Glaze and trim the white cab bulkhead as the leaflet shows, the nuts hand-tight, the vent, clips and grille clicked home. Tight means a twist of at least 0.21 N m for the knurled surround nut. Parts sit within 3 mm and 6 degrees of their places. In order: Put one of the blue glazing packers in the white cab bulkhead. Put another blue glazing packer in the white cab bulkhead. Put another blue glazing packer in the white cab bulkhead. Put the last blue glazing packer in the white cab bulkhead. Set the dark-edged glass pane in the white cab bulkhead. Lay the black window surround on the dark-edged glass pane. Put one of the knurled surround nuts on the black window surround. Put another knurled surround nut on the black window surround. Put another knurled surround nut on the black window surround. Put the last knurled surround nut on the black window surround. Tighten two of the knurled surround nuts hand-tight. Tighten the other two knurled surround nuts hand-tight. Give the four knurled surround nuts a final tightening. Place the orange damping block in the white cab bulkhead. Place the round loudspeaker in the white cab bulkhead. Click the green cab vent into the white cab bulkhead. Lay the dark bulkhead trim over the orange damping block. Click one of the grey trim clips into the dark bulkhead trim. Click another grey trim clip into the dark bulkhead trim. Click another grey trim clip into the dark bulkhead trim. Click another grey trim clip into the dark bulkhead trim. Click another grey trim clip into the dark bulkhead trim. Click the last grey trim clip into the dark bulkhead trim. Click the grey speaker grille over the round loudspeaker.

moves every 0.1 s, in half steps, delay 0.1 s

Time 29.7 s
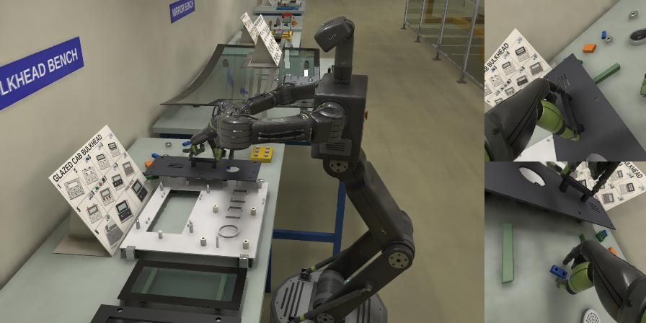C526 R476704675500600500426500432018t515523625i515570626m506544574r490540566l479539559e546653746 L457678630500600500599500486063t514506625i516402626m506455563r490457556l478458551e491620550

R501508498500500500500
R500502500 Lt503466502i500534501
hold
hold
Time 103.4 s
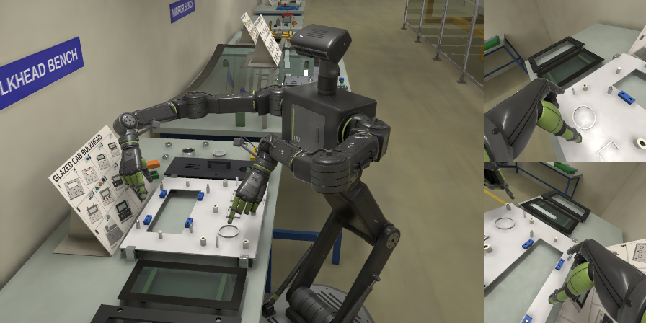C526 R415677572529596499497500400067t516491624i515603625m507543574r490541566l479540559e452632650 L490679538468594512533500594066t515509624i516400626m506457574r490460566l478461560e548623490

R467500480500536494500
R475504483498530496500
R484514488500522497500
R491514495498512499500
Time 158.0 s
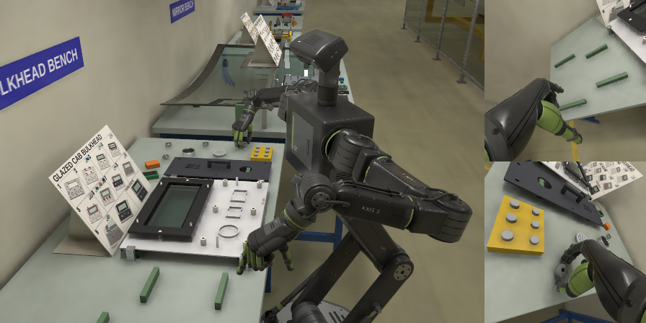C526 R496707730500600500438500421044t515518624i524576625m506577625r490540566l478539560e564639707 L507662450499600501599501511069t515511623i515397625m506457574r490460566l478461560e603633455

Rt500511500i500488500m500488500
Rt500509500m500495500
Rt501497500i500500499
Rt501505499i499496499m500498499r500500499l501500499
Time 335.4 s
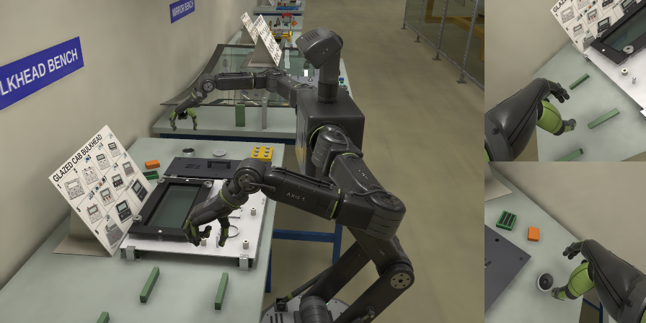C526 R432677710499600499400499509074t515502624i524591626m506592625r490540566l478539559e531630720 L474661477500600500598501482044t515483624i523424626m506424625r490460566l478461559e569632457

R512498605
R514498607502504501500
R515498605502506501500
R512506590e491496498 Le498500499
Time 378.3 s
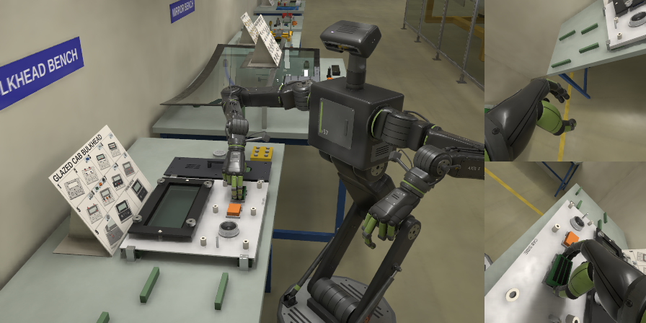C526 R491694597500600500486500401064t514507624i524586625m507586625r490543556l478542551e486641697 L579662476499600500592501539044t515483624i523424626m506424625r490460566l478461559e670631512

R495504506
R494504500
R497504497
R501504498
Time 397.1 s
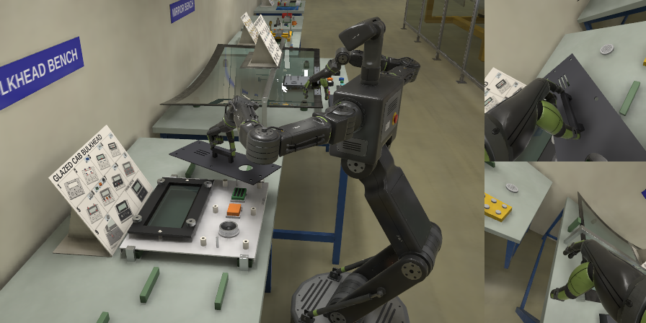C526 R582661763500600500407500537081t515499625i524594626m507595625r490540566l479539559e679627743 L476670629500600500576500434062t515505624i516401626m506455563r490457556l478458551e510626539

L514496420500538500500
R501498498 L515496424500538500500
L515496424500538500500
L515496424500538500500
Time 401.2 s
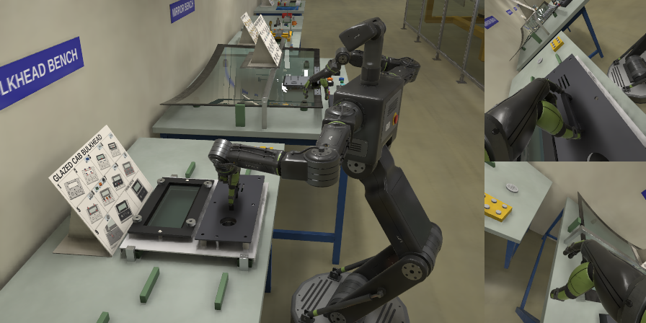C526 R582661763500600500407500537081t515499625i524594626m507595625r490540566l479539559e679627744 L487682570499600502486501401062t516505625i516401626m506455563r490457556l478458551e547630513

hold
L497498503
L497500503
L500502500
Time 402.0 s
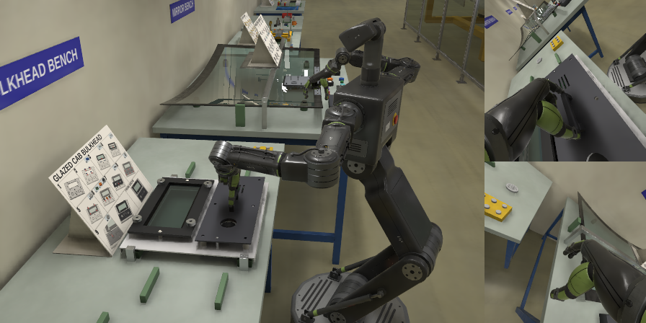C526 R583661763500600500407500537081t515499625i524594626m507595625r490540566l479539559e679627744 L487683570498600502486501401062t515505625i515401626m506455563r490457556l478458551e546631513

L502504501
L500502500
L500500500
hold
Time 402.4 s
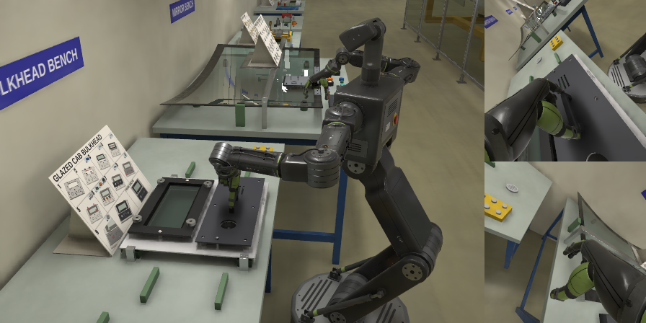C526 R583661763500600500407500537081t515499625i524594626m507595625r490540566l479539559e679627744 L487684570498600502486502401057t515502625i516404627m506455563r490457556l478458551e546631513

hold
L500498500
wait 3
L500496500500500500500
hold
hold
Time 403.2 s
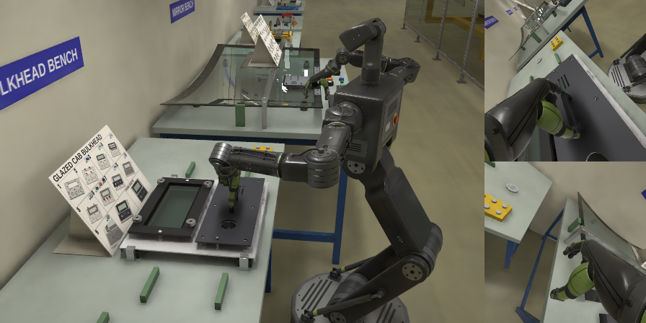C526 R583661763500600500407500537081t515499625i524594626m507595625r490540566l479539559e679627744 L487684570499600502486502401060t515503625i515402626m506455563r489457556l478458551e547631513

hold
L500500503t501469500i501530502
Lt500486501i500514502
L500502503t500504499i500496499m500500501r500500501
L500504503499502502500t500507499i500493498l500500501
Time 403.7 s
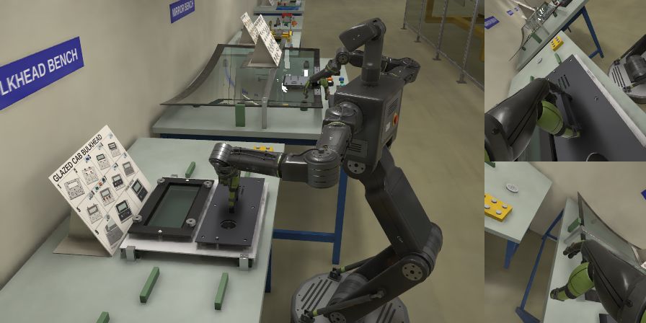C526 R583661763500600500407500537081t515499625i524594626m507595625r490540566l479540559e679627744 L487684570499600503486502401057t515502625i515404626m506455563r489457556l478458551e547631513

Lt500508499i500493498m500501502r500501501l500501501
Lt500507498i500494498m500501505r500502503l500500503
Lt500504499i500497499m500501507r500501503l501502505
Lt500501500m500501507r500501507l500501503
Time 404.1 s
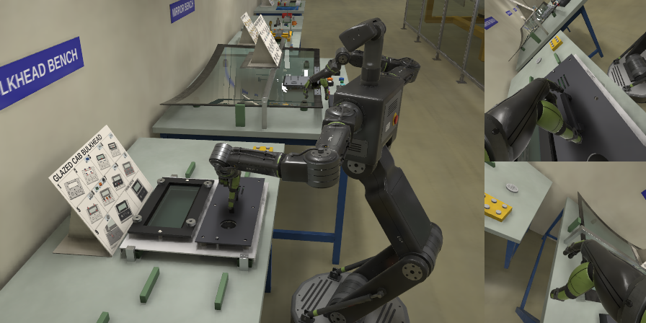C526 R583661763500600500407500537081t515499625i524594626m507595625r490540566l479540559e679627744 L487685570498600502485502401070t515511623i515396624m506456566r490458558l478459553e546631513

Lm500500505l501502503
Lm500500503r500501505l501501503
Lr500500502
Lm500500501r500500501l500500502
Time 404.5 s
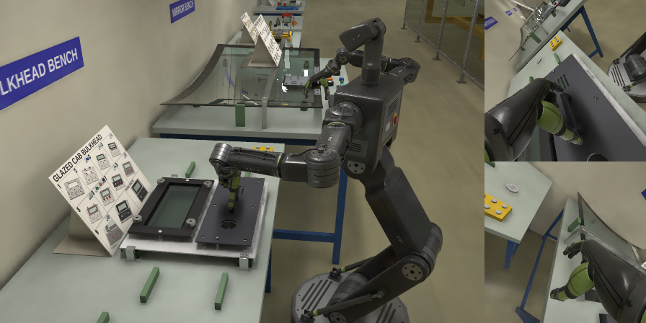C526 R583661763500600500407500537081t515499625i524594626m507595625r490540566l479540559e679627744 L487685570498600502485502401071t515512623i515395624m506456573r490460565l479461558e546631513

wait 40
L500498500
L500494500
L502490501
L502474504
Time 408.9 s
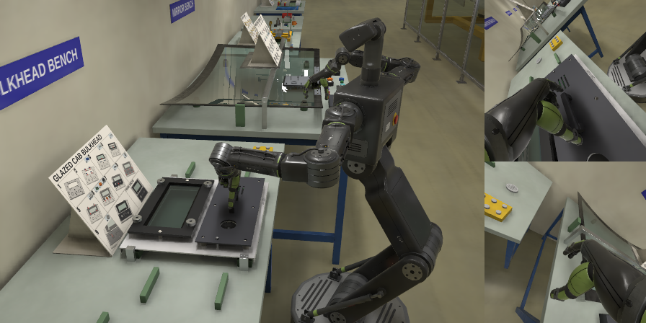C526 R583661763500600500407500537081t515499625i524594626m507595625r490540566l479540559e679627744 L487684570498600502485502401071t515512623i515395624m506456574r490460566l479461559e546631513

L502456507
L506448526500502500500
L513448553500504500500
L520460578498512499500
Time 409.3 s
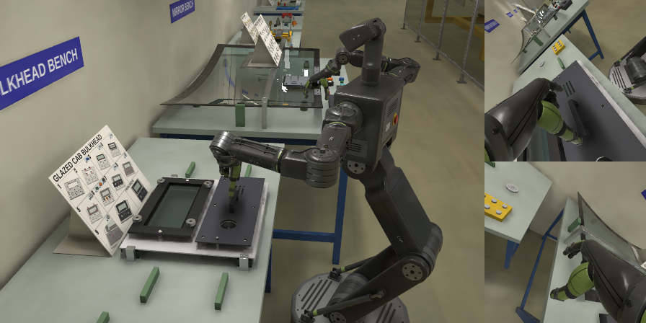C526 R583661763500600500407500537081t515499625i524594626m507595625r490540566l479540559e679627744 L488675575498600502484502401072t515512623i515395624m506457574r490460566l479461559e546631513

L522480590500520497500
L524494597501522498500
L529498601501520498500
L529498601501518498500
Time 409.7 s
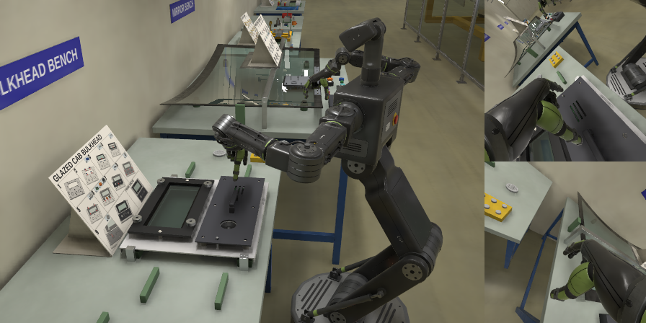C526 R582661763500600500407500537081t515499625i524594626m507595625r490540566l479540559e679627744 L493671595499600502470502405072t515512623i515395624m506456574r490460566l479461559e536629517

L529500599501518498500
L527502597502518501500
L526502599502518501500
L526500599501518498500e433490569
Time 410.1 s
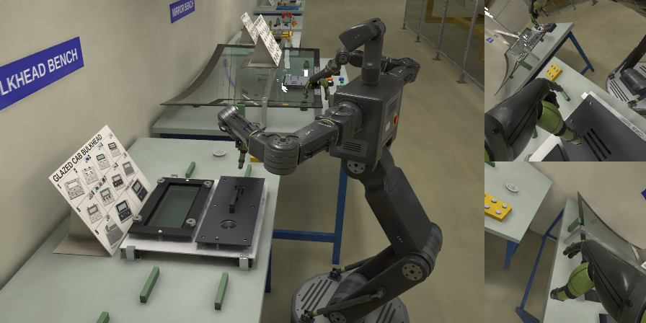C526 R582661763500600500407500537081t515499625i524594626m507595625r490540566l479540559e679627744 L500672617500600502457502410072t515512623i515395624m506456574r490460566l479461559e521628527

L524498597501518498500e435486576
L526496596501518498500e439488580
L530496591501518498500e445494585
L531494595503518500500e450492592
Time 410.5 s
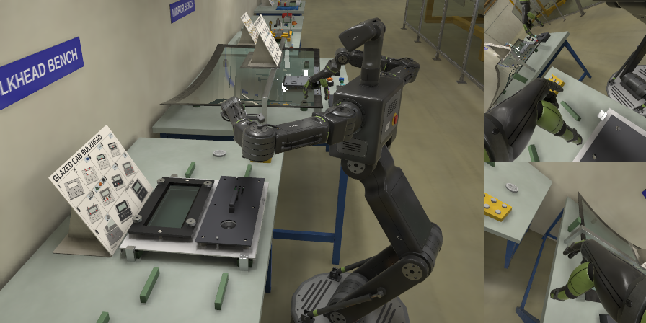C526 R582662763500600500407500537081t515499625i524594626m507595625r490540566l479540559e679627744 L505672638501600502445502416072t515512623i515395624m506456574r490460566l479461559e507626544

L529498599503518500500e455492598
L529500596500518500500
L527500594500518500500
L525498593503518500500
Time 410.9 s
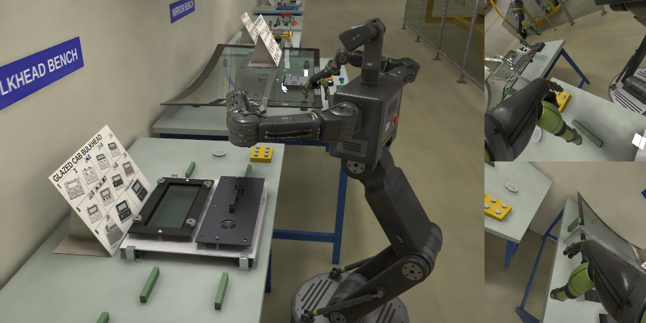C526 R582661763500600500407500537081t515499625i524594626m507595625r490540566l479540559e679627744 L512671660502600501434502425072t515512623i515395624m506456574r490460566l479461559e496625566

L527496592503518500500e488496603
L528496593503518500500
L528500593500518500500
L524508579500514500500
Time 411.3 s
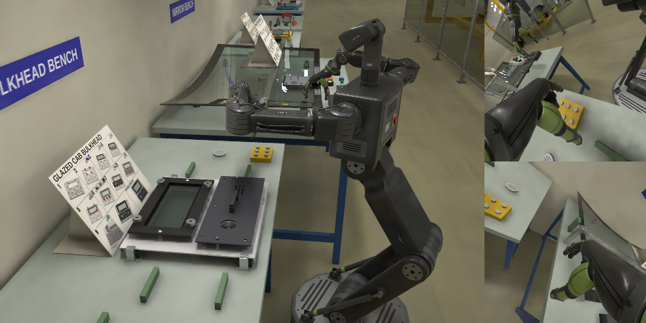C526 R582661763500600500407500537081t515499625i524594626m507595625r490540566l479540559e679628744 L517671681503600502424503435072t515512623i515395624m506456574r490460566l479461559e493625589

L517518554503510500500
L508516525
L503508505
hold
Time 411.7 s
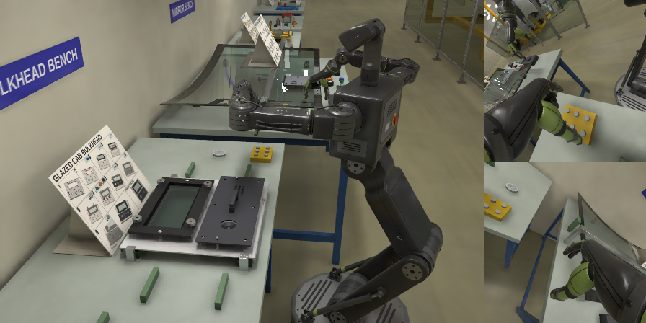C526 R582662764500600500407500537081t515499625i524594626m507595625r490540566l479540559e679628744 L520675692504600502420504440072t515512623i515395624m506456574r490460566l479461559e495628604

L501498496500500500500
hold
hold
hold
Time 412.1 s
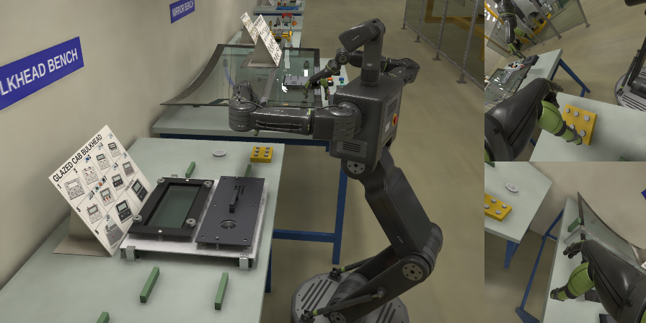C526 R582661763500600500407500537081t515499625i524594626m507595625r490540566l479540559e679628744 L520675692504600502420504440072t515512623i515395624m506456574r490460566l479461559e495628604

hold
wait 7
L500518497t500494501i500505501e500504503
L500544497t500484501i500517498e500514503
L501566498t500485499i500516497
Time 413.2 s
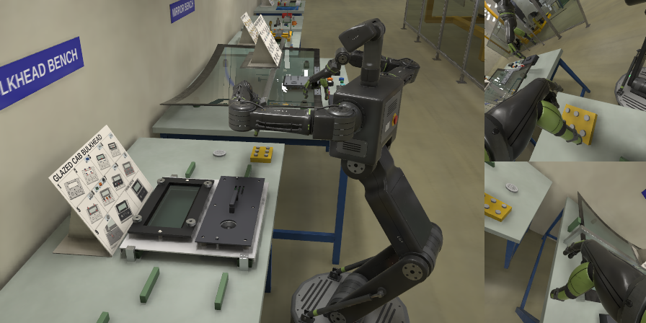C526 R582661763500600500407500537081t515499625i524594626m507595625r490540566l479540559e679627744 L520676692504600502420504440069t515511623i515396624m506456574r490460566l479461559e495628604

L501580498t500488494i500514489
L500582500t500489488i501513485
L498576499t501489485i501511488
L500558497t501488488i501510494e505526507
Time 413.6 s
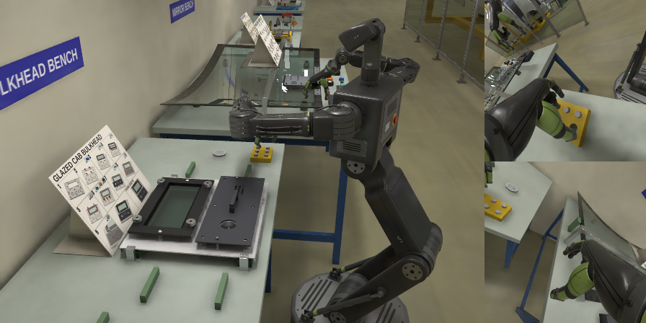C526 R582662763500600500407500537081t515499625i524594626m507595625r490540566l479540559e679627744 L520693692504600502420504440038t515491618i516419614m506456574r490460566l479461559e496637605

L503538497t501488494i501509499
L501516498t501491498i501505500
Lt500497499i500503500
hold
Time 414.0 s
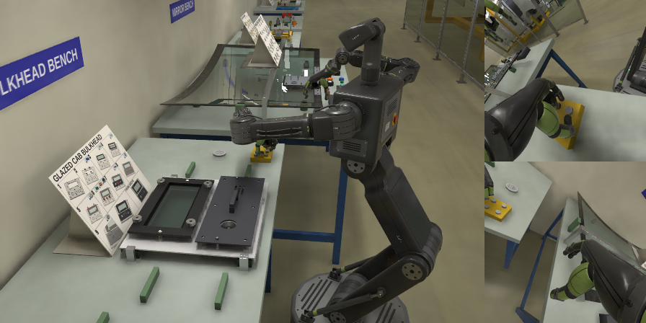C526 R582661763500600500407500537081t515499625i524594626m507595625r490540566l479540559e679627744 L520702692504600502420504440018t517477607i517431608m506456574r490460566l479461559e496641606

Lt500501500
Lt500497500i500501500
Lt500498499i501505498
Lt500498500i500501500
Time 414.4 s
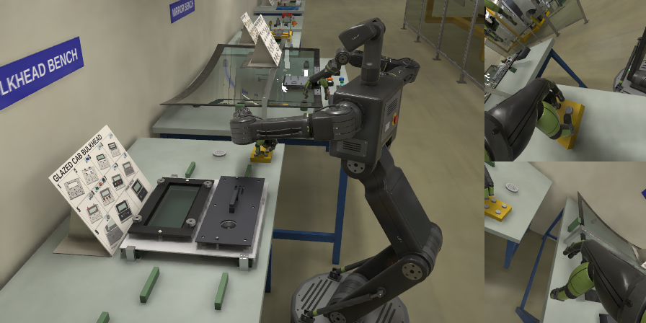C526 R582661763500600500407500537081t515499625i524594626m507595625r490540566l479540559e679627744 L520702692504600502420504440016t517475606i517432608m506456574r490460566l479461559e496641606

Li500499500
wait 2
L501498496
L501498493
hold
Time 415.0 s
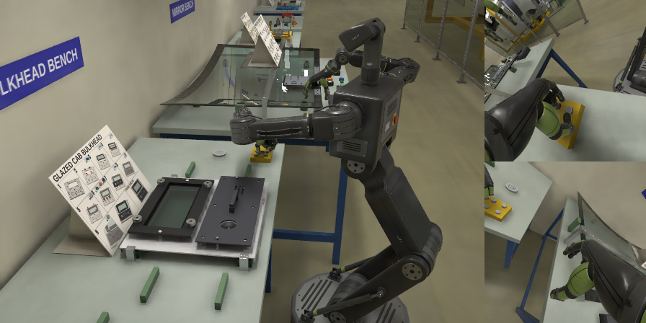C526 R582661763500600500407500537081t515499625i524594626m507595625r490540566l479540559e679627744 L520702692504600502420504440014t517474607i517432608m506456574r490460566l479461559e496641606

hold
hold
L501502498
L501506496
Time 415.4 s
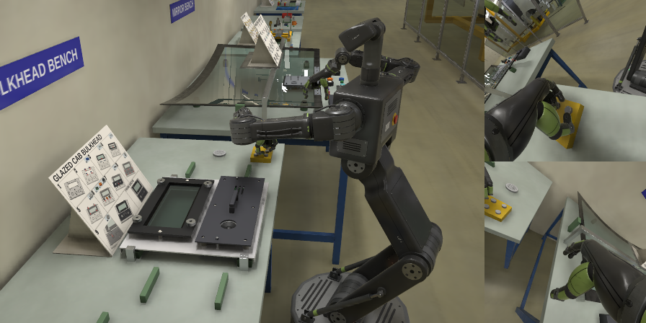C526 R582661763500600500407500537081t515499625i524594626m507595625r490540566l479540559e679627744 L520702692504600502420504440014t517474607i517432608m506456574r490460566l479461559e496641605

L501510496
L501510496
L501508496
L500508497
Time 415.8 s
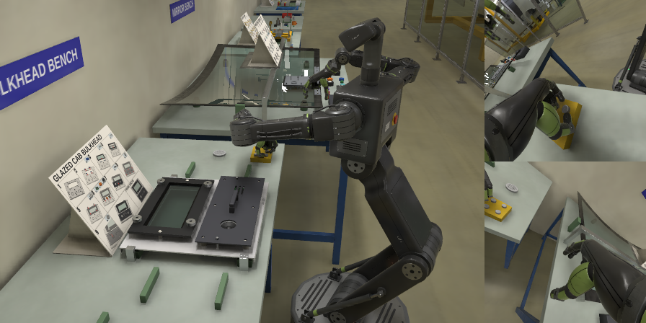C526 R582661763500600500407500537081t515499625i524594626m507595625r490540566l479540559e679627744 L520705692504600502420504440014t517474607i517432608m506456574r490460566l479461559e496643605

L500506497
L500504497
L501504496
L503504497
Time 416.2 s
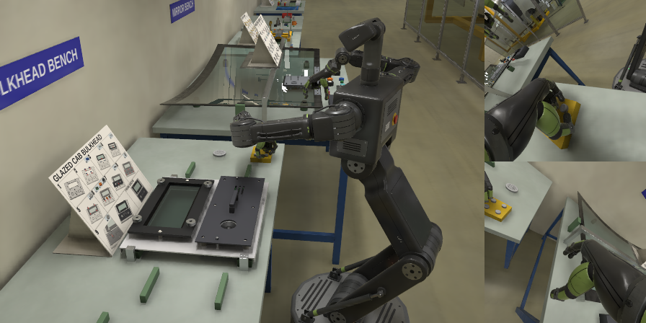C526 R582661763500600500407500537081t515499625i524594626m507595625r490540566l479540559e679627744 L520706691504600502420504440014t517474606i517432608m506456574r490460566l479461559e497644605

L500498497
hold
L501498498t501500500
Lt501500500
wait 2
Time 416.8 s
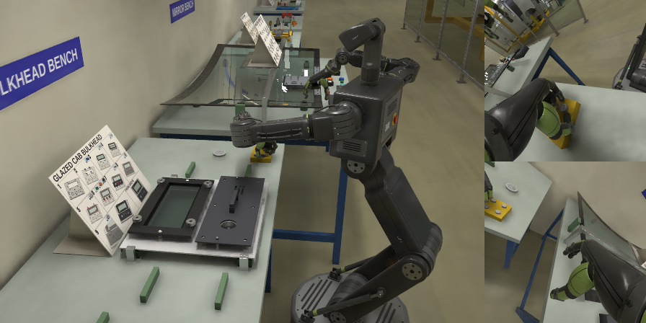C526 R582661763500600500407500537081t515499625i524594626m507595625r490540566l479540559e679627744 L520706691504600502420504440014t517474606i517432608m506456574r490460566l479461559e497644605

Lt500497500i500503500
Lt500495500i500505500
hold
Li501505500
Li501505500
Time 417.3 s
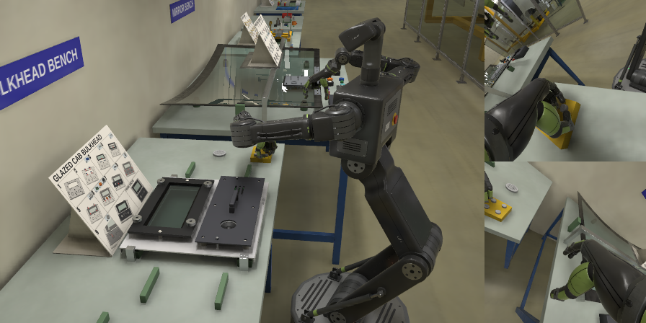C526 R582661763500600500407500537081t515499625i524594626m507595625r490540566l479540559e679627744 L520706691504600502420504440008t517469606i518437608m506457574r490460566l479461559e497644605

Lt500499500i501505500
Lt500502500i500501500
L500500497t500499499i500502498m500500499l500500499
Lt500496498i500504497m500500497r500500497l501500497
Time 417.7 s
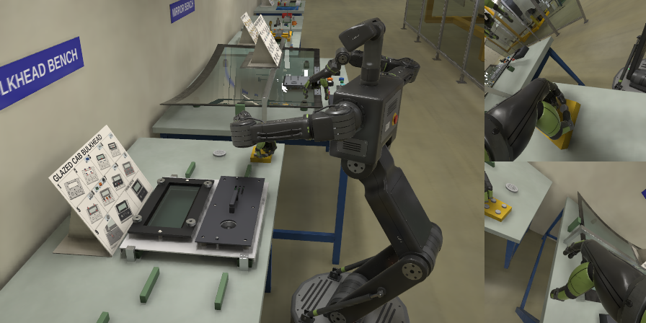C526 R582661763500600500407500537081t515499625i524594626m507595625r490540566l479540559e679627744 L520706691504600502420504440007t517470606i518440608m506457574r490460566l478461559e497644605

L500498497t501494498
L501494498i501505497m500500497r500500497l501499497
L503490497t500495498i501507497m500500497r500500497l501499498
L503486497m500500497l500500498
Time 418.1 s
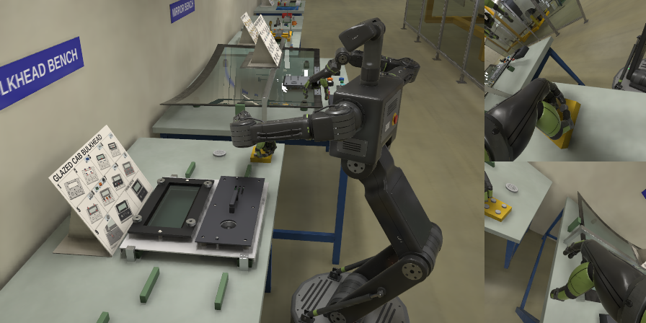C526 R582661763500600500407500537081t515499625i524594626m507595625r490540566l479540559e679627744 L520706691504600502420504440005t518468606i518439608m506456570r490460562l479460556e497644605

L500488497m500500497r500500497l500500498
hold
Lm500500497r500499497l500499498
hold
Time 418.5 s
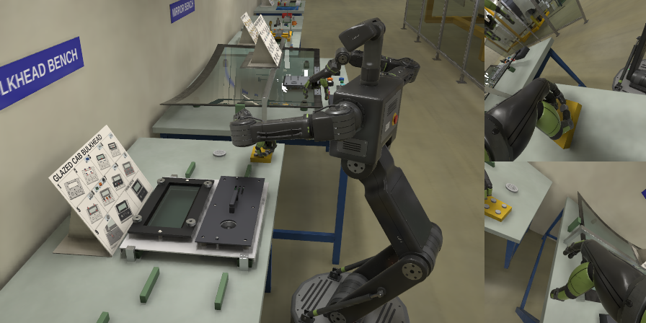C526 R582661763500600500407500537081t515499625i524594626m507595625r490540566l479540559e679627744 L520704691504600502420504440005t518468606i518440608m507456566r490460559l478460553e496643605

L501498498m500500497r500499498l500499498
L501494498
L501488498
L501482498m500499499r500499499l500499499
L501478498
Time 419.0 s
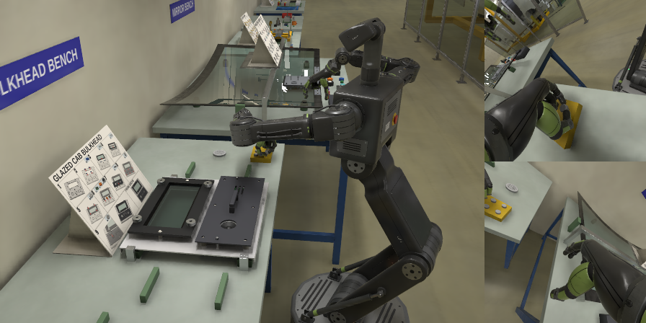C526 R582661763500600500407500537081t515499625i524594626m507595625r490540566l479540559e679627744 L520703692504600502420504440005t518468606i518440608m507456564r490459557l478459551e496642605

L500462497
L501444496
L499422492e494456492
L496404483r500499499e492442485
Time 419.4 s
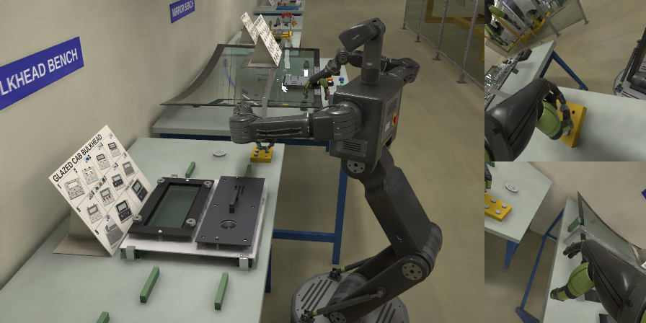C526 R582661763500600500407500537081t515499625i524594626m507595625r490540566l479540559e679627744 L520696692504600502420504440006t518468606i518440608m507455563r490458556l478458551e496639604

Re500502500 L490410462500496500500e491450461
L483434438500488500500
L471458417500480500500
L464486401498476499500
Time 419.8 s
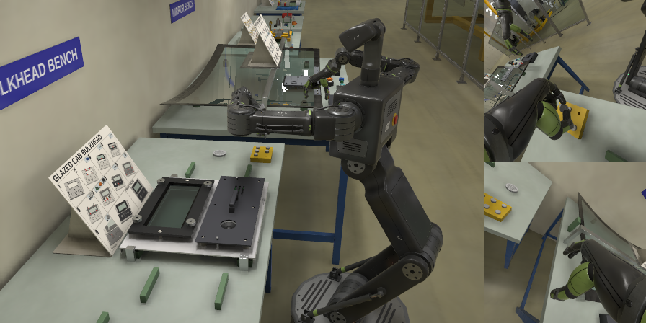C526 R583661764499600500407500537081t515499625i524594626m507595625r490540566l479540559e679627744 L518677684503600503423504437006t518468606i518440608m507455563r490457555l478458550e494628595

L462496394500474500500e509494379
L466500392500476500500e519494379
L468502393498476499500e528496387
L468502393498476499500
